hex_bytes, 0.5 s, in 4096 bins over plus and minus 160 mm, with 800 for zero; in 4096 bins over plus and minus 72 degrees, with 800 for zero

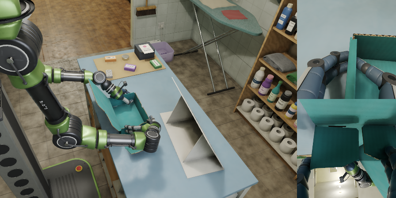R 8 959 822, -48 51 71, -83 0 -56, 126, tips 0 -75 146, 12 78 145, -12 74 146. L -52 997 1045, 64 68 37, 41 11 -90, 3, tips 0 20 142, 12 -1 144, -12 0 144. Base. Camera 1025, 4 69 72, 100 -6 0

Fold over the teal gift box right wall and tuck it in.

7FB80D7FB8008008000F78008008008008008008008008007C380A826800800800FFF800800800800800800800800800800800800
